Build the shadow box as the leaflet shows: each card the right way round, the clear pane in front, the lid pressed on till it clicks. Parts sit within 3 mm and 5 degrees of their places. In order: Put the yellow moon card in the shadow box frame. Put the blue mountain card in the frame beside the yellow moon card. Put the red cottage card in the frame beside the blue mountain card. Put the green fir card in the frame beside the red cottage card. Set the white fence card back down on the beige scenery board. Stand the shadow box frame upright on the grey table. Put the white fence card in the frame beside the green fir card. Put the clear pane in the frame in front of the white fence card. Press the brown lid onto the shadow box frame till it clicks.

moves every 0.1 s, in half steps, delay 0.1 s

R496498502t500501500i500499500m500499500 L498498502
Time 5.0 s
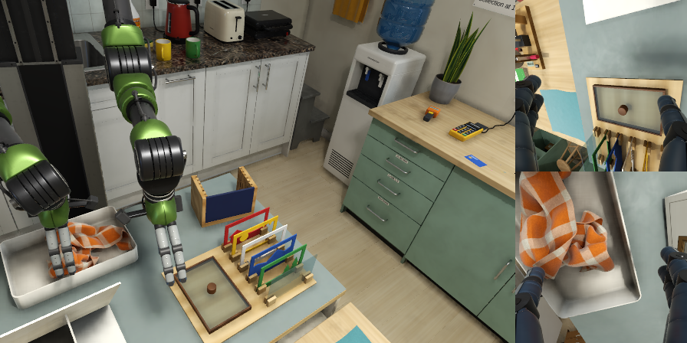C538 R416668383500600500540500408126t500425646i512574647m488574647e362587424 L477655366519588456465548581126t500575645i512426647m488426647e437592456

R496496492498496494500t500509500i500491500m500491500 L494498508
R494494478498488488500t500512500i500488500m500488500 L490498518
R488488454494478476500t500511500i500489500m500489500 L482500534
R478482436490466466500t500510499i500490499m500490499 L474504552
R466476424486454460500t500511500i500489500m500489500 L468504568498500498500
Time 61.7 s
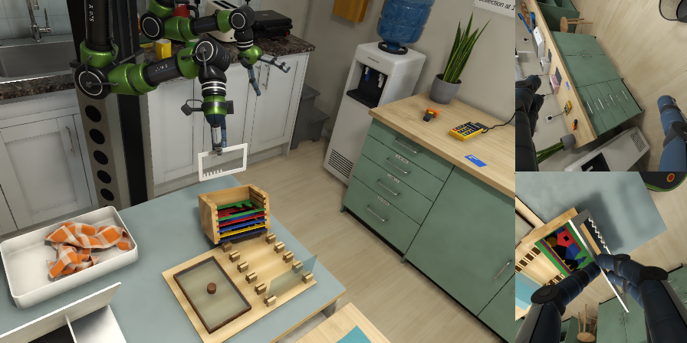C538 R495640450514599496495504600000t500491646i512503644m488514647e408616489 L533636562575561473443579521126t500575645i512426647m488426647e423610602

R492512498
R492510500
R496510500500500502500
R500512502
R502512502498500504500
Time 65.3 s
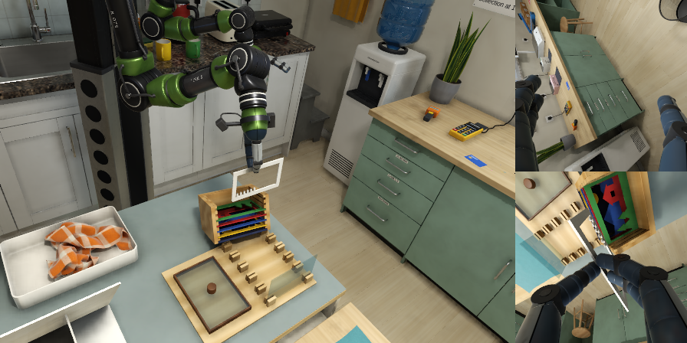C538 R520631420514599497485505599000t500491646i512503644m488514647e441615475 L533636562575561473443579521126t500575645i512426647m488426647e423610602

R554572396496490502500
R542590410496490504500
R532600424496492504500
R520602446496494502500
R510596466498496502500
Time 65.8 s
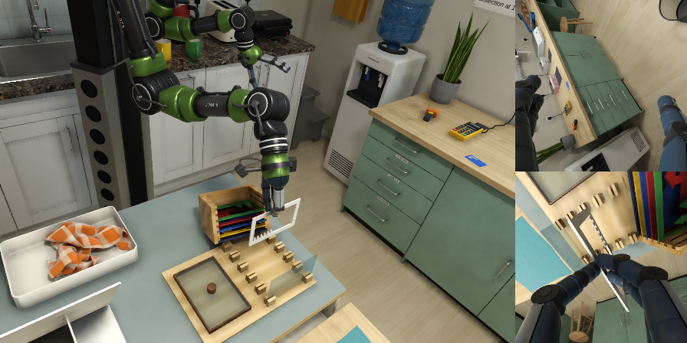C538 R531644401512599497479506598000t500491646i512503644m488514647e451610466 L534636562575561473442579521126t500575645i512426647m488426647e423610602

R502580484
R500560494
R498534500498500498500
hold
hold
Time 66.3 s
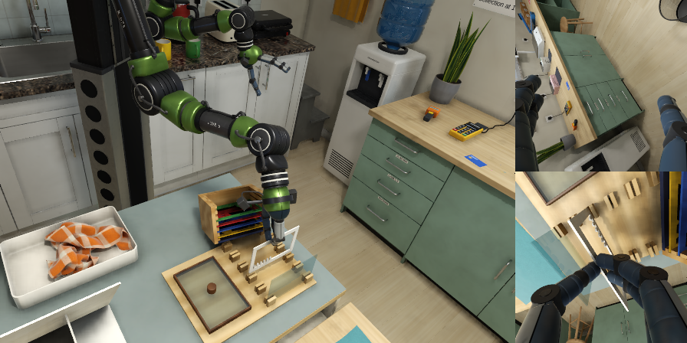C538 R533662394511599496476506597000t500491646i512503644m488514647e453609464 L533636562575561473443579521126t500575645i512426647m488426647e423610602

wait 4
R500498502
hold
hold
R498500504500500498500
R498502504498500496500
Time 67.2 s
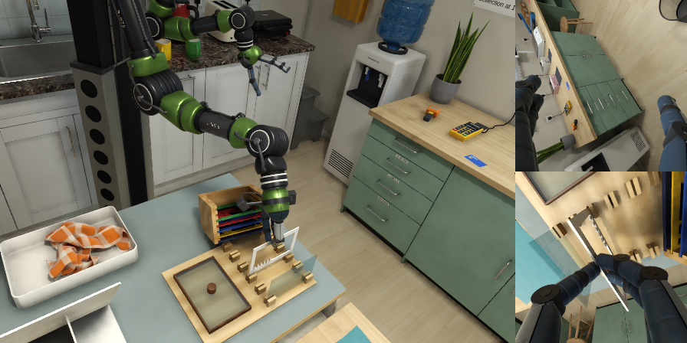C538 R533662394511599496476507597000t500491646i512503644m488514647e452610464 L533636562575561473443579521126t500575645i512426647m488426647e423610602

R498504504
hold
R500504502
R500504502
R500506502
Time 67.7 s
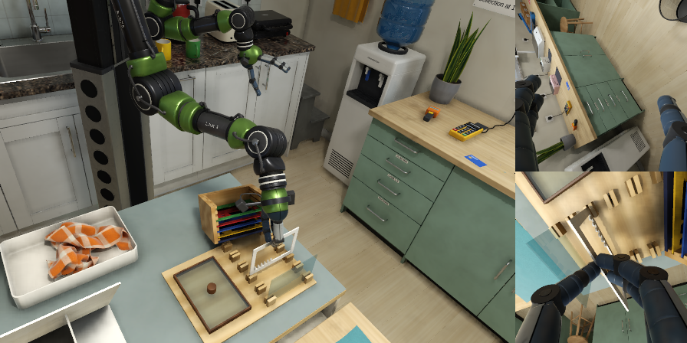C538 R533663395513599495477508597000t500491646i512503644m488514647e451610465 L533636562575561473443579521126t500575645i512426647m488426647e423610602

R498506502
hold
Rt500502497i500503500m500496499
Rt500503496i500505501m500494499
Rt500504495i500506502m500492499
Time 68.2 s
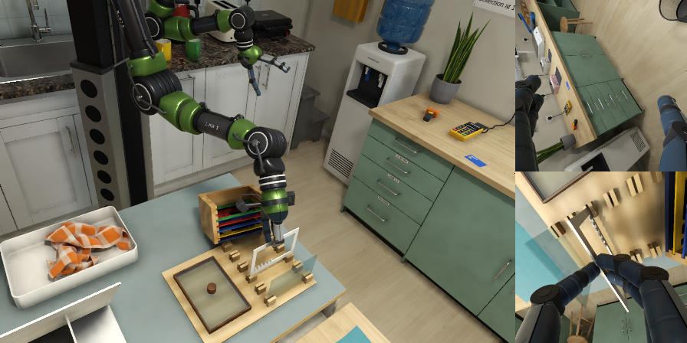C538 R533664395513599495476508597001t500491645i512504644m488513647e451610465 L533636562575561473443579521126t500575645i512426647m488426647e423610602

Rt500506495i500503501m500491498
Rt500506497i500499500m500493498
Rt500504501i500490496m500493498
Rt500503503i500484493m500495498
Rt500503504i500481490m500497498
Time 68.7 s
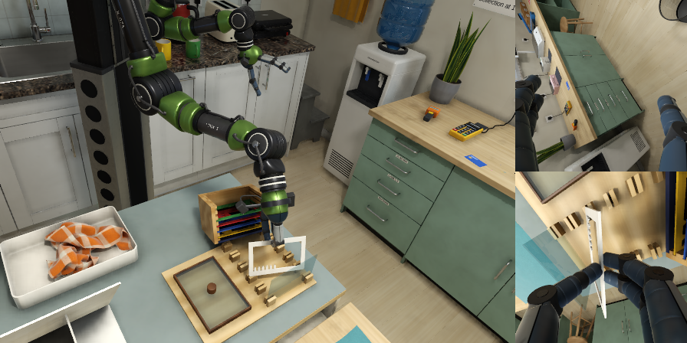C538 R533664395513599495476508597000t500492644i512508645m488508647e451610465 L533636562575561473443579521126t500575645i512426647m488426647e423610602

Rt500503503i500480488m500498498
Rt500506500i500482488m500500498
Rt500511495i500486491m500502499
R498498500
hold
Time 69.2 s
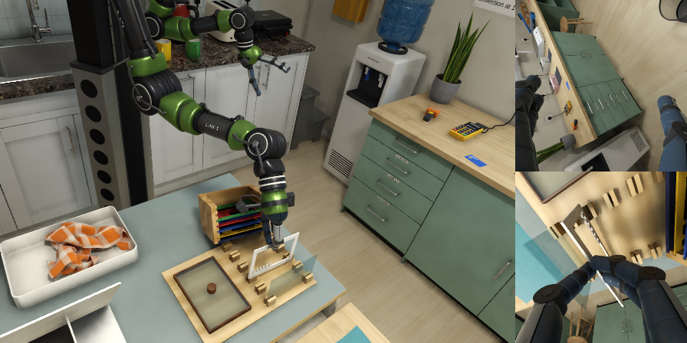C538 R533664395513599495477508597000t500488649i512497640m488509645e451610465 L533636562575561473442579521126t500575645i512426647m488426647e423610602

Rt500506493i500509505m500500502
Rt500505494i500514507m500499503
Rt500505493i500518508m500497502
Rt500507493i500513505m500496502
Rt500507495i500501500m500495499
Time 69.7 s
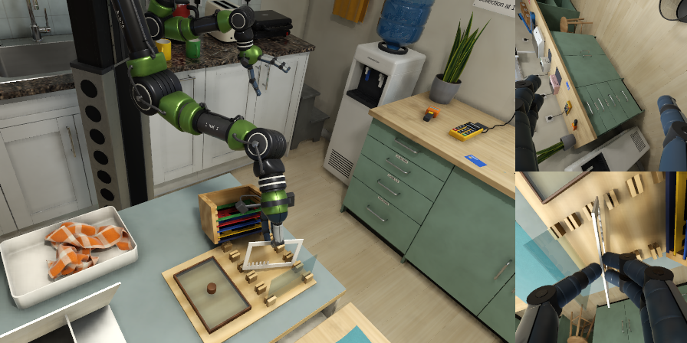C538 R533664395513599495477508597001t500492643i512510646m488510648e451610465 L533636562575561473443579521126t500575645i512426647m488426647e423610602

Rt500505500i500491496m500496498
Rt500498505i500488495m500500498
Rt500495505m500503499
R498494502t500487505i500506502m500508500
R498478502500502500500t500481503i500517502m500515500
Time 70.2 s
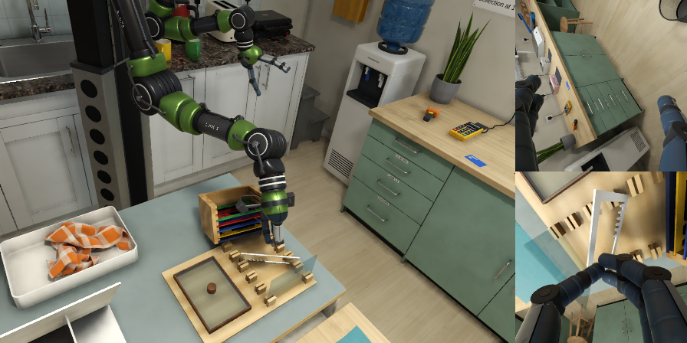C538 R533664395513599495476508597000t500494643i512505644m488508647e451610465 L533636562575561473443579521126t500575645i512426647m488426647e423610602

R496462506502504498500t500481501i500519502m500516500
R494452514508518492500
R492452524516534484500t500494500
R492456534526554476500
R494460542532570468500
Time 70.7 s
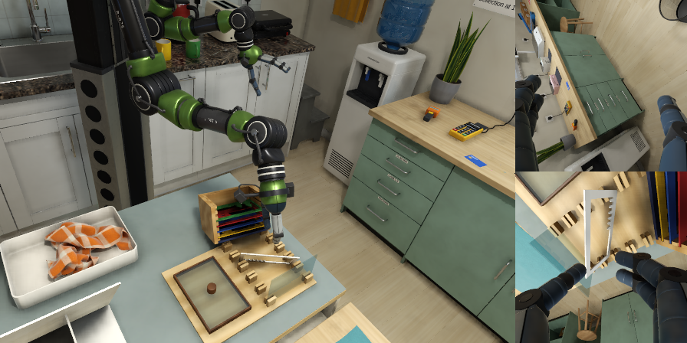C538 R533657397518598498488504599033t500474645i512524647m488524647e451610465 L533636562575561473443579521126t500575645i512426647m488426647e423610602

R498462548536582464500
R500466550538586464500
R500472548538588464500
R500476544538588464500
R498482544538590466500
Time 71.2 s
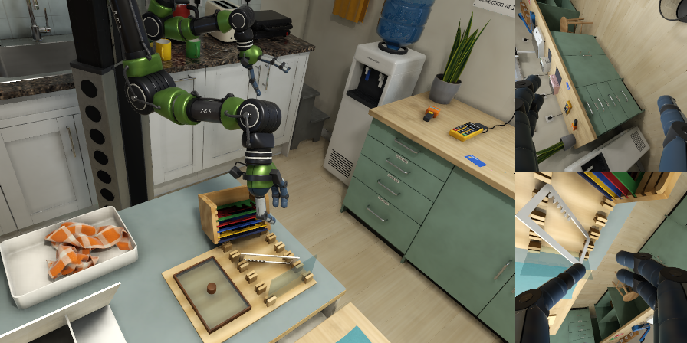C538 R533650406541591505537478590034t500473646i512525647m488525647e447612468 L533636562575561473443579521126t500575645i512426647m488426647e423610602

R498488544538590468500
R498490546540588470500
R496494546540588472500
R496496542542588476500
R494500538542588480500
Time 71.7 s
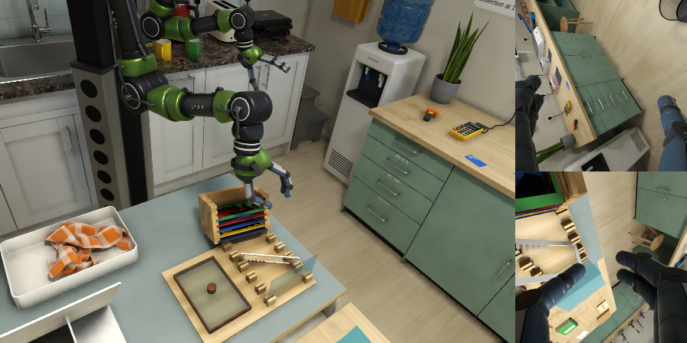C538 R533647416563578494574443536034t500473646i512525647m488525647e442614472 L533636562575561473443579521126t500575645i512426647m488426647e423610602

R494502534542586482500
R494504530540586486500
R494504524540584488500
R496502520540584492500
R498500514540584494500
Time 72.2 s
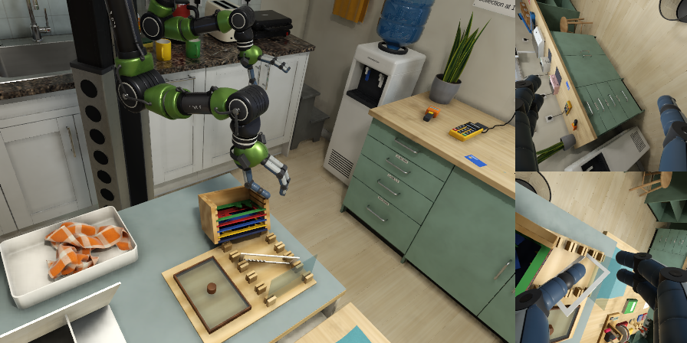C538 R532648421562575478571434476034t500473646i512525647m488525647e439615475 L533636562575561473443579521126t500575645i512426647m488426647e423610602

R498500510540586498500
R500500504540586502500
R498498504542584504500
R498496504542584506500
R498498504542584510500
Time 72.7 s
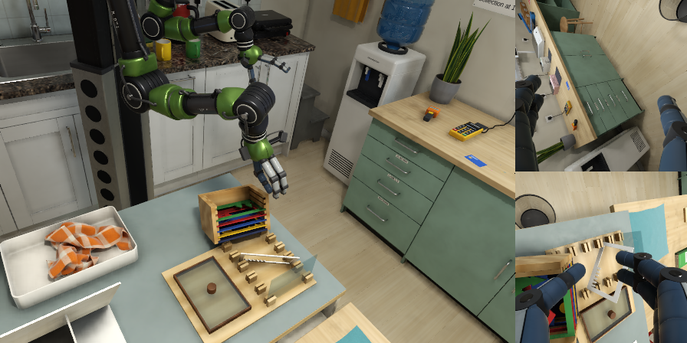C538 R532648423543584466534450420034t500473646i512525647m488525647e443614473 L533636562575561473442579521126t500575645i512426647m488426647e423610602

R498500506544586514500
R498500508546586516500
R498502510548586520500
R496504512548586524500
R494508512550586526500
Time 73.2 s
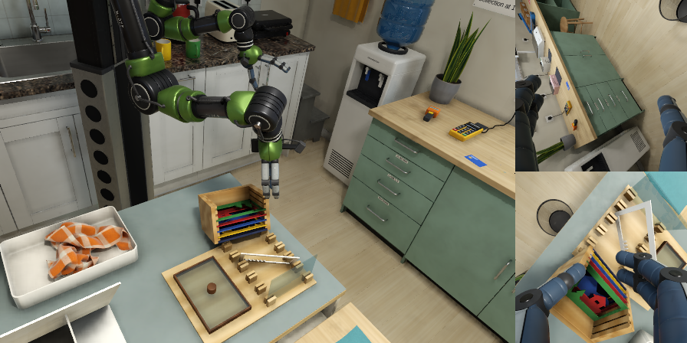C538 R531649424514597478482480404034t500473646i512525647m488525647e449611467 L533636562575561473443579521126t500575645i512426647m488426647e423610602

R492512514550586528500
R492516514550584532500
R494516514550582534500
R496518514550578534500
R498522512546572530500
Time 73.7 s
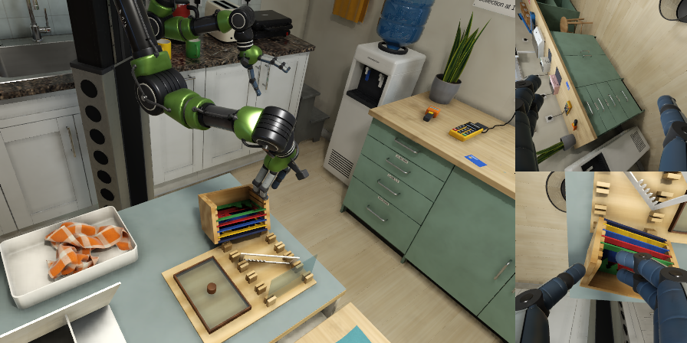C538 R530652427489599509434500425034t500473646i512525647m488525647e456607460 L533636562575561473443579521126t500575645i512426647m488426647e423610602

R498522510536558524500
R498522506526542518500
R498514504514524510500
hold
R498502504502504502500
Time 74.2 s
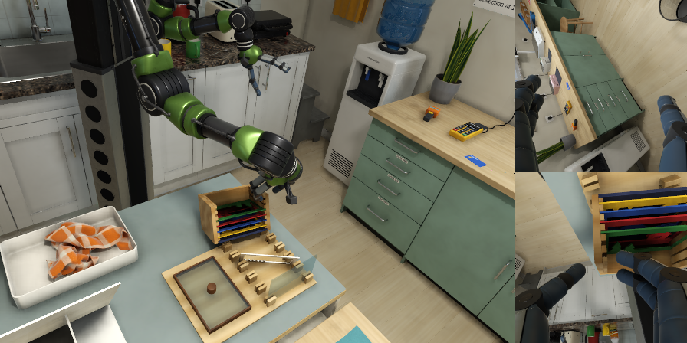C538 R529657430482590540410501457034t500473646i512525647m488525647e458605456 L533636562575561473443579521126t500575645i512426647m488426647e423610602

hold
hold
R498498500
hold
hold
R498498500
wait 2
R494518508
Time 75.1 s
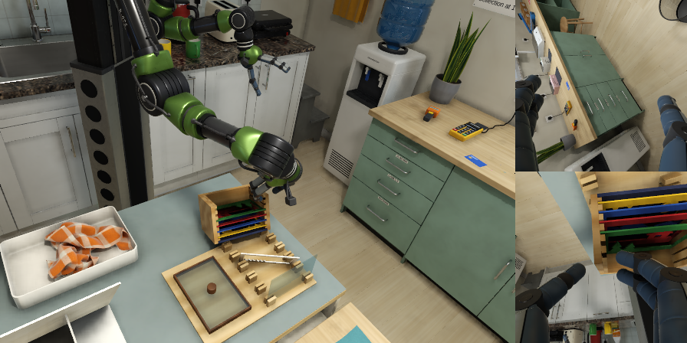C538 R529657430481590540409500458034t500473646i512525647m488525647e458605455 L533636562575561473443579521126t500575645i512426647m488426647e423610602

R490534514498500498500
R486546520
R486542520
R490528514
hold
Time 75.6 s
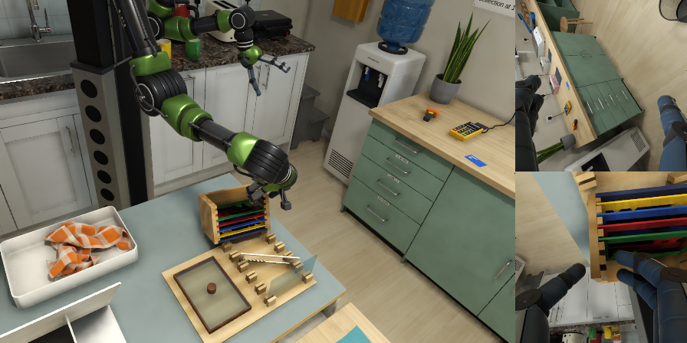C538 R528663432482590540409501458034t500473646i512525647m488525647e456607458 L533636562575561473443579521126t500575645i512426647m488426647e423610602

R498504504
hold
hold
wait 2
R500496502498500500500t500505500i500496500m500496500
R500496504i500495500m500495500
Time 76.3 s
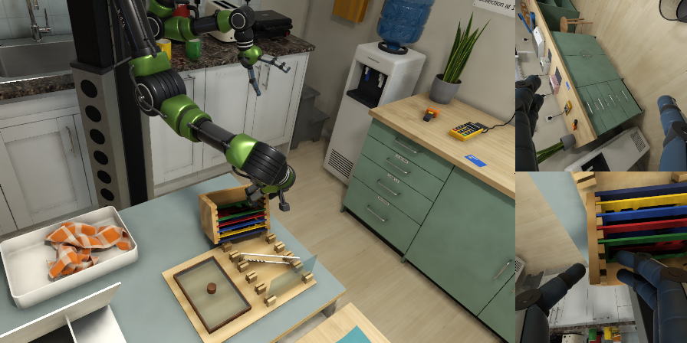C538 R527665433482590540409501458034t500474646i512525647m488525647e455607458 L533636562575561473443579521126t500575645i512426647m488426647e423610602

Rt500506500i500495500m500495500
Rt500506500i500495500m500495500
Rt500506500i500495500m500495500
Rt500506500i500495500m500495500
Rt500506500i500495500m500495500
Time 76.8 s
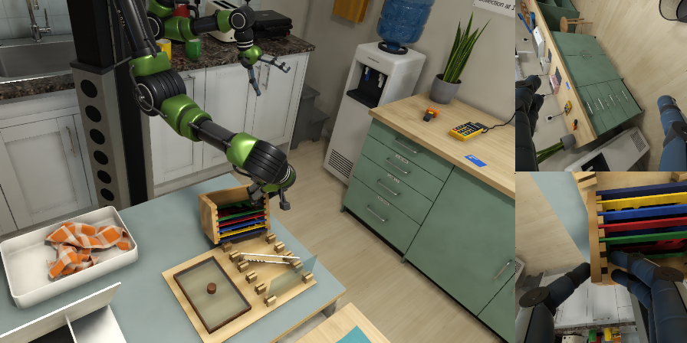C538 R527665433482590539409500458019t500482646i512518647m488518647e455607459 L533636562575561473443579521126t500575645i512426647m488426647e423610602

Rt500501500i500495500m500495500
Rt500500499i500495500m500495500
Rt500506498i500497499m500497499
Rt500515494i500492496m500492496
Rt500522490i500487494m500487494
Rt500523489i500485493m500485493
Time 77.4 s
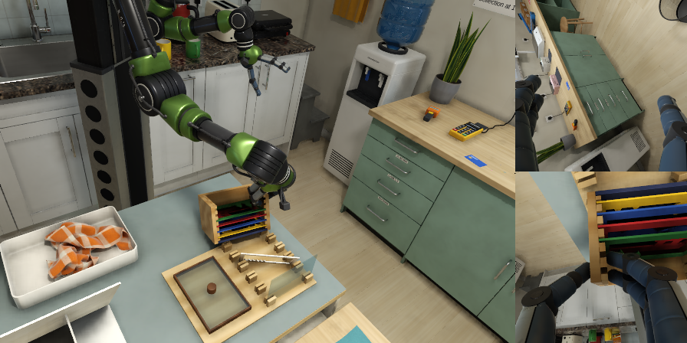C538 R527665433482590539409500458011t500485646i512513647m488513647e455607459 L533636562575561473443579521126t500575645i512426647m488426647e423610602

R498496502498500500500
R496494506496500498500m500484493
R494492510492500496500t500521490
R492490518486500494500
R490490524480500492500
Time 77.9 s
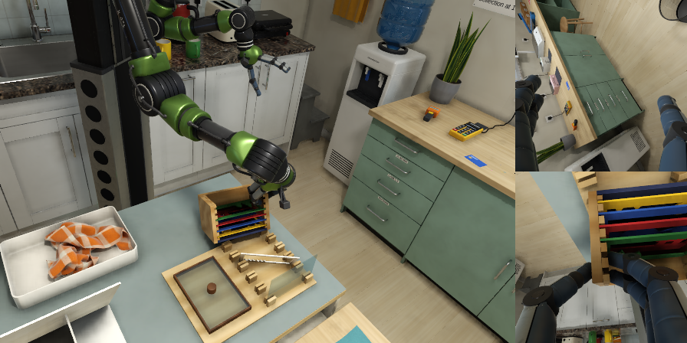C538 R527665434483591537409500458010t500486645i512513646m488513646e454608460 L533636562575561473443579521126t500575645i512426647m488426647e423610602

R486490532476500490500
R484490538472500488500
R482492540470500486500
R482492542468500486500
R482494542468500486500
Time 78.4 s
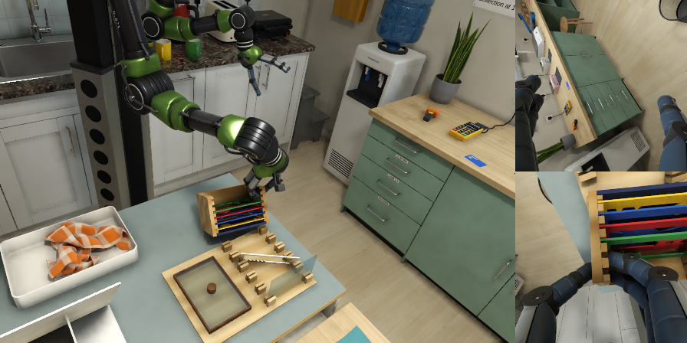C538 R525663438489597523409499458010t500486645i512513646m488513646e444613470 L533636562575561473443579521126t500575645i512426647m488426647e423610602

R480496544468500486500
R482498544468500486500
R482500542468500486500
R482502542470500486500
R482502540470500486500
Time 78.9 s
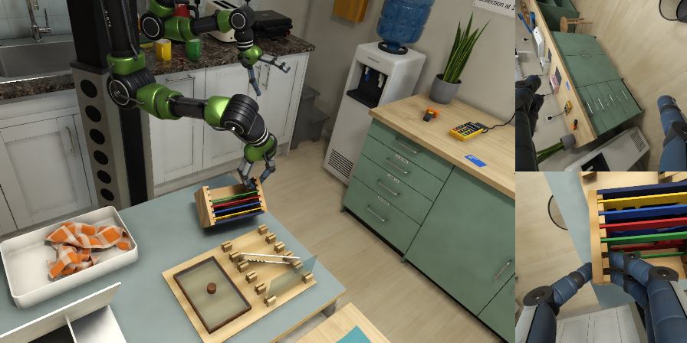C538 R522663446499600500409499458010t500487645i512514646m488514646e430617481 L533636562575561473442579521126t500575645i512426647m488426647e424610602

R482504540470500486500
R484506538468498486500
R482508540468498484500
R482510538468500484500
R480512538468500484500
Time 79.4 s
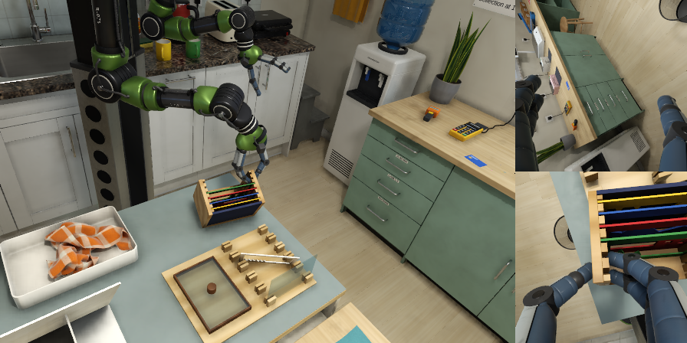C538 R519664454509597478409499458010t500487645i512514646m488514646e415617488 L533636562575561473442579521126t500575645i512426647m488426647e424610602

R480514536468500486500
R480516534470500486500t500520491i500483493
R482518530470500486500
R484520528474498488500
R486518524476498490500
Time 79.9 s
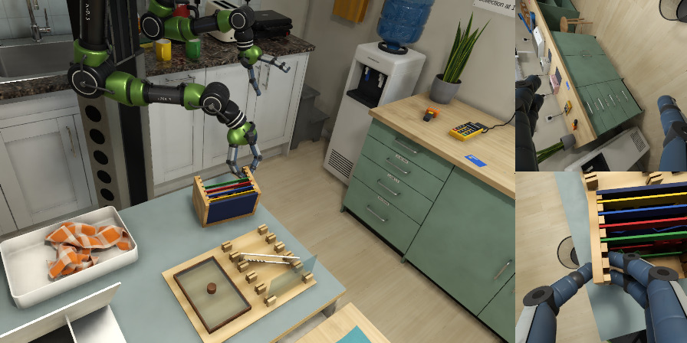C538 R515667460519588457409499458010t500486645i512514646m488514646e402615487 L533636563575561473443579521126t500575645i512426647m488426647e424610602

R488516520480500492500
R490514516482500492500
R492510512486500494500
R494508510490500494500
hold
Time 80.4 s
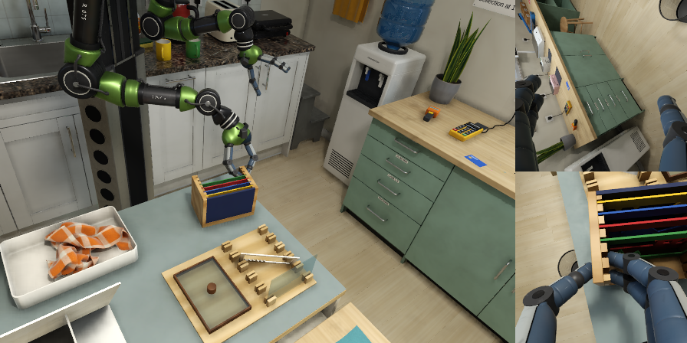C538 R513670465526578443409499458010t500486645i512513646m488514646e398614483 L533636563575561473443579521126t500575645i512426647m488426647e423610602

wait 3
R498500500t500515494i500487495m500487495
Rt500505498i500496498m500496498
Rt500499500i500501500m500501500
R500500500t500498500i500502500m500502500
Rt500497500i500503500m500503500
Rt500497500i500504500m500504500
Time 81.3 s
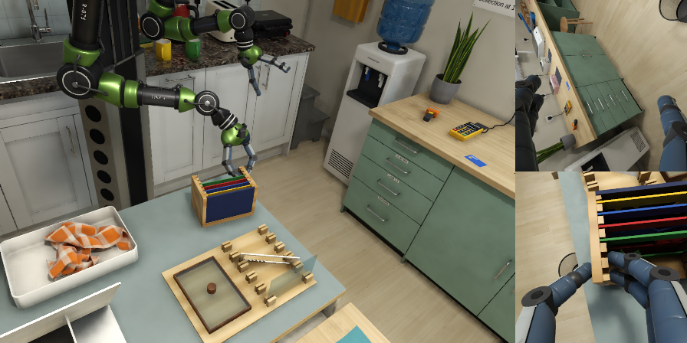C538 R513671466527576441409499458013t500484646i512515646m488515647e397613483 L533636563575561473443579521126t500575645i512426647m488426647e423610602

Rt500493500i500507500m500507500
hold
hold
hold
hold
hold
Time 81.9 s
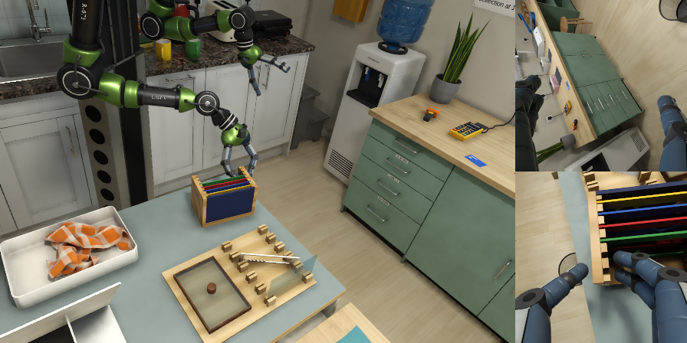C538 R513671466527576441409499458029t500476646i512523646m488523647e398613483 L533636563575561473443579521126t500575645i512426647m488426647e423610602

R498496502
R494486510
R490472518
R486458528
R486450532
R488452524498498502500
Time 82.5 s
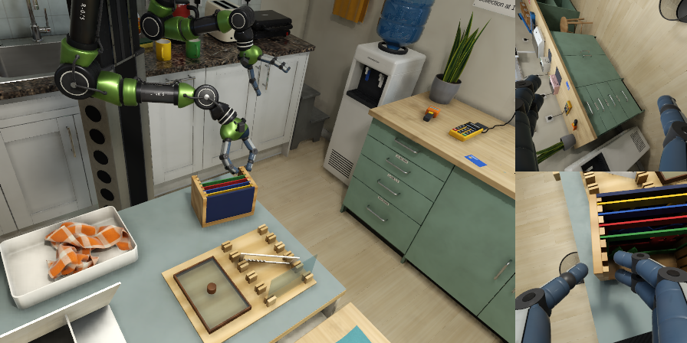C538 R511667469527576441409499458029t500476646i512523646m488523647e396613481 L533636562575561473443579521126t500575645i512426647m488426647e423610602

R494458510496496506500
R500464492490492512500
R506464474484486520500
R512462460476478528500
R516460450472470536500
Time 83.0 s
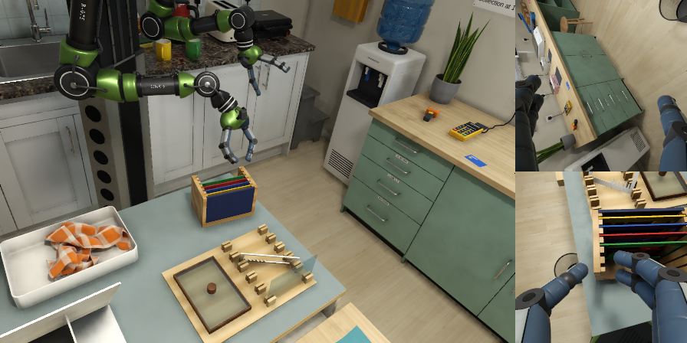C538 R511658468525574438412490453029t500476646i512523646m488523647e396613480 L533636563575561473443579521126t500575645i512426647m488426647e423610602

R522462444470462540500
R526466440472456542500
R528470438474452542500
R528472436476448542500
R526478434476444542500
